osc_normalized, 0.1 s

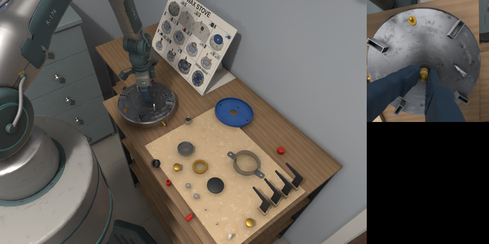R 505 216 67, 0 0 -100, 58 81 0, 16. Camera 70 -460 893, 43 45 -78, 72 -69 -1

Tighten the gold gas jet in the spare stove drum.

[0.000, 0.000, 0.000, 0.002, -0.002, -0.174, 0.72]
